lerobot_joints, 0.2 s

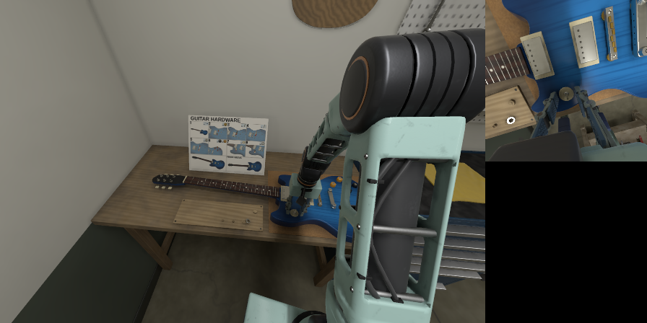R joints -17 27 -12 122 10 33 -8, 432 49 70, 0 1 -100, 9 -100 -1, 41. Torso joints 424. Base. Head 15 42. Camera 1 157 688, 72 19 -67, 26 -97 0
{"j1.pos": -17.1, "j2.pos": 26.5, "j3.pos": -12.0, "j4.pos": 121.6, "j5.pos": 10.4, "j6.pos": 32.9, "j7.pos": -7.8, "grip.pos": 29, "t1.pos": 424.5, "forward.pos": 0.0, "left.pos": 0.0, "turn_left.pos": 0.0, "pan.pos": 15.0, "tilt.pos": 42.0}

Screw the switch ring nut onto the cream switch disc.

{"j1.pos": -17.2, "j2.pos": 26.2, "j3.pos": -12.1, "j4.pos": 121.6, "j5.pos": 10.3, "j6.pos": 33.2, "j7.pos": -7.6, "grip.pos": 29, "t1.pos": 424.5, "forward.pos": -0.2, "left.pos": -0.1, "turn_left.pos": 0.0, "pan.pos": 15.0, "tilt.pos": 42.0}
